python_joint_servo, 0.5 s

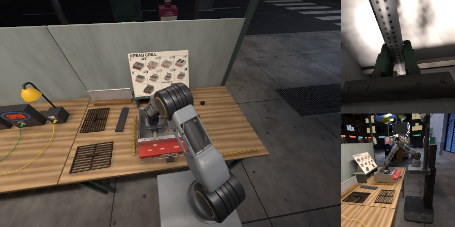R joints -24 49 98 0 33 -155, 489 195 73, 0 0 -100, 0 -100 0, 21. Torso joints 579. Base. Head -8 50. Camera 16 156 802, 64 -9 -77, -14 -99 0
arm.servo_j([-0.427, 0.847, 1.719, -0.002, 0.575, -2.708])
arm.gripper.move(0.021)
torso.move(0.579)
base.move(0.000, 0.000, 0.000)
head.move(-0.142, 0.873)

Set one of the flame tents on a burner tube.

arm.servo_j([-0.427, 0.842, 1.720, -0.002, 0.581, -2.708])
arm.gripper.move(0.036)
